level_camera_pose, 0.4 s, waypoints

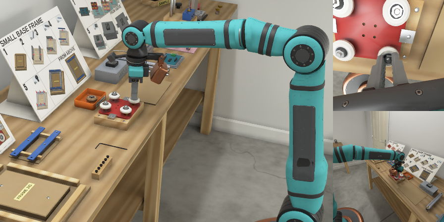R -50 870 1732, 0 100 0, -8 0 100, 13. Camera 944, 3 47 88, 100 -7 0
R487717683500600500492500600013

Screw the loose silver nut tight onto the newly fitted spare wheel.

R487717683500600500494500600026
